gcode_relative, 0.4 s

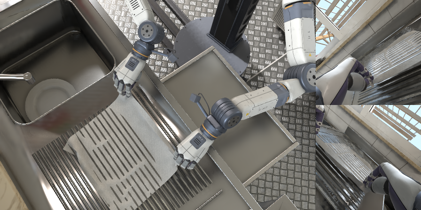R 700 62 951, 35 8 -93, 92 13 36, 0, tips 13 49 124, 22 52 126, 4 54 129, -12 47 122, -28 48 109. L 748 342 951, 37 -2 -93, -93 6 -37, 0, tips 14 -45 123, 22 -50 126, 4 -48 126, -13 -47 121, -28 -49 109. Camera 964 425 2056, -26 -22 -94, -69 73 2

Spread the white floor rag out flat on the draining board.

T1 G91 G1 X-2.9 Y2.0 Z-4.2 A0.0 B0.0 C-0.5 S0.0
T2 G91 G1 X-3.3 Y1.3 Z-3.5 A-0.3 B1.1 C0.0 S0.3
